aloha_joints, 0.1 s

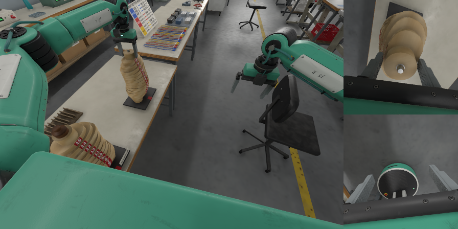R joints 82 41 -75 98 -94 101 -120, 611 -209 1054, 0 0 -100, -9 -100 0, 110. L joints 96 39 -94 56 -87 92 -160, 760 395 1075, 1 1 -100, -5 100 1, 69. Torso joints 674. Base. Camera 129 17 1456, 59 13 -80, 22 -98 0
[1.678, 0.674, -1.635, 0.978, -1.514, 1.609, -2.791, 0.62, 1.436, 0.717, -1.304, 1.703, -1.648, 1.755, -2.091, 1.00, 0.674, 0.000, 0.000, 0.000]

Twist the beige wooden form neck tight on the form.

[1.690, 0.671, -1.664, 0.973, -1.494, 1.599, -2.690, 0.62, 1.436, 0.717, -1.304, 1.703, -1.648, 1.755, -2.091, 1.00, 0.674, 0.000, 0.000, 0.000]
